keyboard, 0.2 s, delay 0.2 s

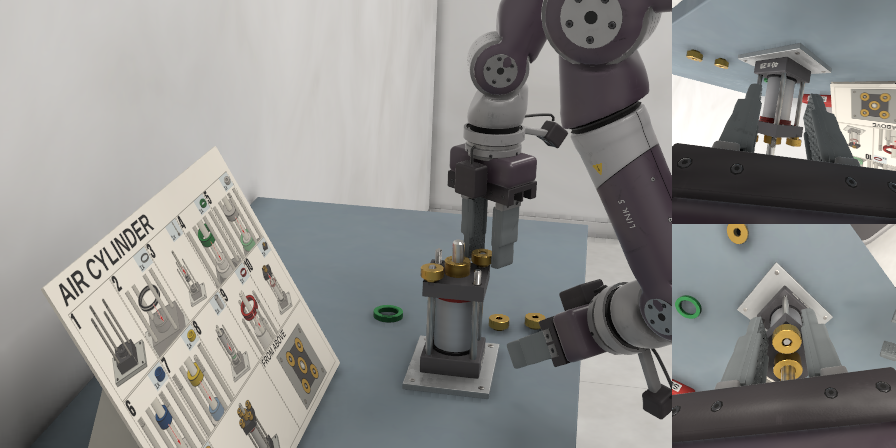R 184 490 1228, 1 100 0, 65 -1 -76, 34. L 223 545 1084, -44 57 69, -85 0 -53, 42. Base. Camera 633, 0 35 94, 100 -1 0

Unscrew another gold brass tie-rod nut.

R> s4 e25
